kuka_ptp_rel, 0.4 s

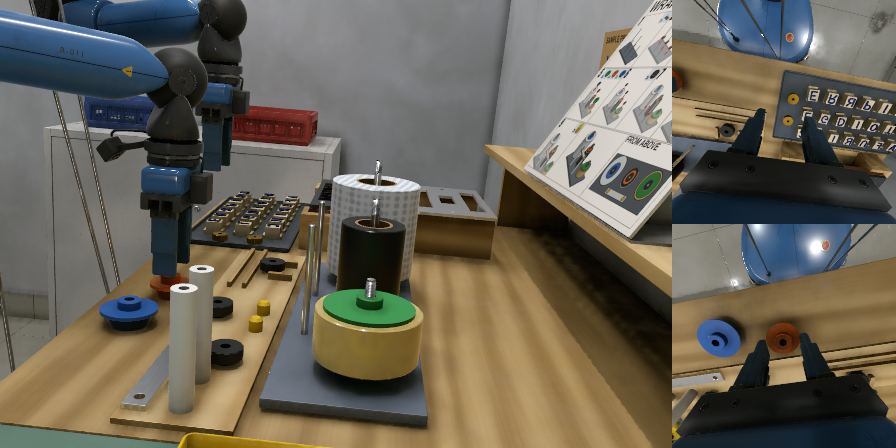R joints -29 -18 100 0 -83 29, 285 -101 50, 0 0 -100, 0 100 0, 44. L joints -19 -23 121 0 -98 19, 277 146 142, 0 0 -100, 0 100 0, 52. Torso joints 843. Base. Camera 525 -860 303, -5 97 -24, 99 7 8

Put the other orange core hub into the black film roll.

R: PTP_REL {A1 0.24, A2 0.42, A3 -2.57, A4 0.00, A5 2.15, A6 -0.24}
